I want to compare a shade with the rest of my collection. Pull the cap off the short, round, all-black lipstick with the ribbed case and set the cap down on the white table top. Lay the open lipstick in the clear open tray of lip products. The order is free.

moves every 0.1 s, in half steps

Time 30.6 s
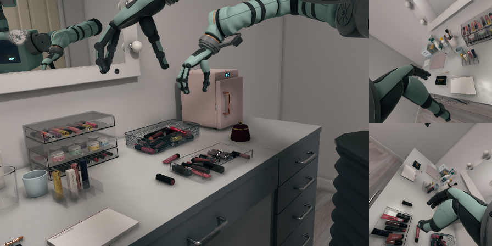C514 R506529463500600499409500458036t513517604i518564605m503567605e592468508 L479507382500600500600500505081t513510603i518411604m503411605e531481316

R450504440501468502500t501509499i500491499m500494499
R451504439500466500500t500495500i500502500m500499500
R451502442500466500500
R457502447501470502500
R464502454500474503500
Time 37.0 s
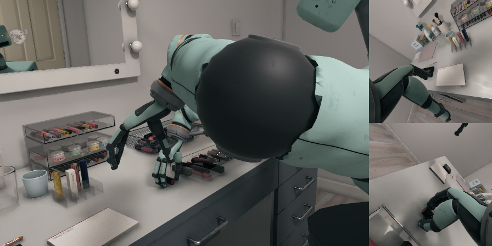C514 R487588444500600500434500425034t513516604i518562605m503563605e560537506 L479549382500600500600500505081t513510603i518411604m503411605e515510309

Rt500504500i500495500m500496500
Ri500496500m500496500
Rt500503500i500495500m500496500
Rt500503500i500495500m500496500
Rt500503500i500495500m500496500
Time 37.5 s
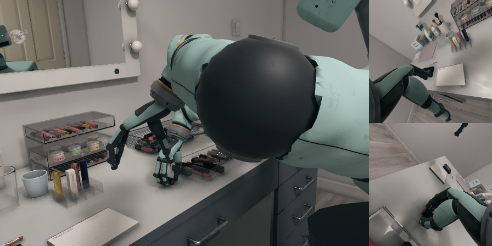C514 R487588444500600500434500425023t513520604i518555605m504557605e560536506 L479549382500600500600500505081t513510603i518411604m503411605e515510309

Rt499503500i500495500m500496500
Rt499503500i500495500m500496500
Rt500503500i500495500m500496500
Rt500499500i500500499m500496500
R503494498t501500500i500499499m500500501 L503494498
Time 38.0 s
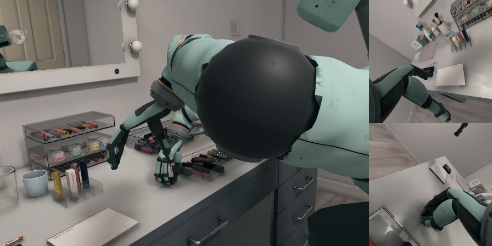C514 R487588444500600500434500425017t513522604i518551606m504552605e560536506 L479549382500600500600500505081t513510603i518411604m503411605e515510309

R504482499t501514497i499491497m500497499e499496498 L503482498500500503500e510476503
R504464499500500503500t503528490i499483493m500494496e503482498 L506464498e521444505
R504448499t504535483i499477489m500489494e504472495 L509446499e526430506
R504442499t504533484e501470494 L506442498e527432507
R504448499t504533484i499476488m501488495e500472493 L503450498e522444506
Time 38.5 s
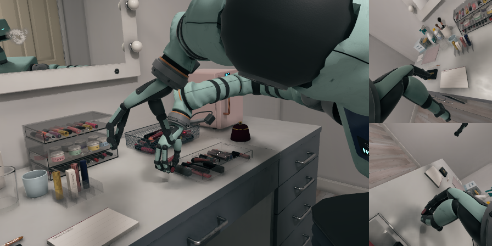C514 R488577444498600500434499425013t513525604i517550605m503551605e561529506 L480538382499600500600501505081t513510603i518411604m503411605e521494309

R502460499t504532484e500478493 L500462497e516458506
R499462498e499476491 L499462498e517460507
R499462498e499474491 L499462498e516460508
R503468498e499478491 L500470497e513466508
R503484498502500499500e497486490 L500488497502500499500e509478506
